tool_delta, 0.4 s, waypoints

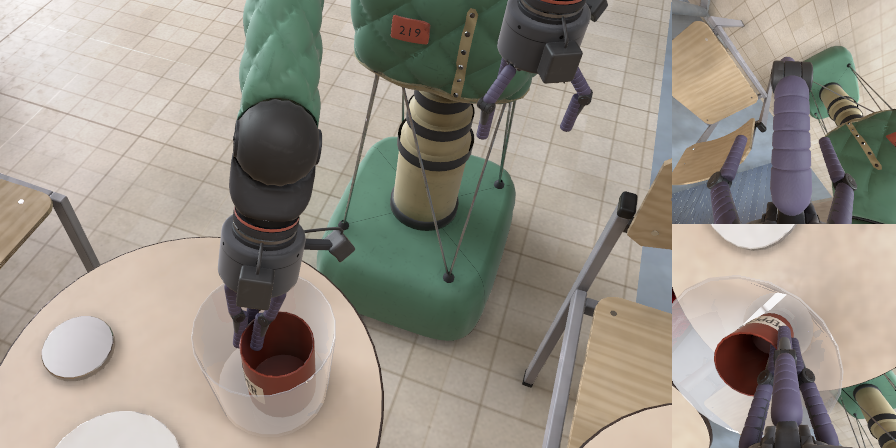R -91 623 342, -17 95 -27, -85 0 53, 8. L 219 499 568, 0 100 0, -93 0 37, 102. Camera 1436, 1 78 63, 100 -1 0

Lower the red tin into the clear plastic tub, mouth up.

R503499503500500500492 L500500500500500500500
